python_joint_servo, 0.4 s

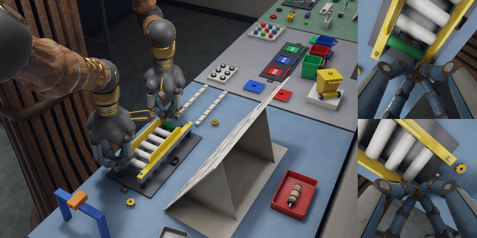R joints 30 89 -144 134 46 -55 -144, 352 -145 81, 0 0 -100, -13 -99 0, 20, tips 0 -20 178, 19 -1 179, 1 19 178, -20 1 178. L joints 100 25 -140 133 17 -113 125, 350 111 82, 0 0 -100, -24 -97 0, 21, tips 0 19 179, 20 -1 179, -1 -21 179, -20 1 180. Torso joints 483. Base. Camera 917 -655 827, -43 64 -63, 84 54 -3
right.servo_j([0.521, 1.561, -2.505, 2.344, 0.809, -0.966, -2.506])
right.gripper.move(0.020)
right.move_thumb(0.000, -0.020, 0.178)
right.move_index(0.019, -0.001, 0.179)
right.move_middle(0.001, 0.019, 0.178)
right.move_ring(-0.020, 0.001, 0.178)
left.servo_j([1.751, 0.433, -2.440, 2.327, 0.298, -1.967, 2.179])
left.gripper.move(0.021)
left.move_thumb(0.000, 0.019, 0.179)
left.move_index(0.020, -0.001, 0.179)
left.move_middle(-0.001, -0.021, 0.179)
left.move_ring(-0.020, 0.001, 0.180)
torso.move(0.483)
base.move(0.000, 0.000, 0.000)

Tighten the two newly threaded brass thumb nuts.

right.servo_j([0.749, 1.371, -2.377, 2.345, 0.816, -1.192, -1.861])
right.gripper.move(0.004)
right.move_thumb(0.000, -0.010, 0.172)
right.move_index(0.002, 0.001, 0.168)
right.move_middle(0.000, 0.002, 0.169)
right.move_ring(-0.002, 0.000, 0.169)
left.servo_j([1.472, 0.564, -2.293, 2.327, 0.431, -1.898, 1.480])
left.gripper.move(0.005)
left.move_thumb(0.000, 0.008, 0.173)
left.move_index(0.004, 0.001, 0.169)
left.move_middle(0.000, -0.004, 0.170)
left.move_ring(0.000, -0.002, 0.169)
